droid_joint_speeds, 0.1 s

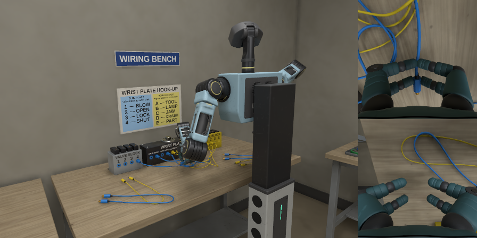R joints -5 112 -43 132 78 -44 -52, 242 -391 113, -8 1 -100, 0 100 1, 34, tips 19 -25 110, 19 25 109, -19 26 110, -19 -25 109. L joints -15 26 -17 124 25 -99 18, 305 197 49, -1 -8 -100, -98 19 -1, 0, tips 19 6 110, 19 -7 109, -19 -13 108, -19 12 107. Torso joints 859. Base. Camera -766 962 574, 82 -55 -19, -56 -83 -3

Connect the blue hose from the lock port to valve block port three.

[0.00, 0.00, -0.01, 0.00, 0.00, 0.01, -0.01, 0.69, 0.000, 0.000, 0.000, 0.000, 0.000, 0.000, 0.000, 0.000, 0.000, 0.000, 0.000, 0.000, 0.22, 0.52, 0.25, -0.31, 0.64, 0.11, -1.22, 1.00, 0.000, 0.000, 0.000, 0.000, 0.000, 0.000, 0.000, 0.000, 0.000, 0.000, 0.000, 0.000, 0.000, 0.000, 0.000, 0.00]
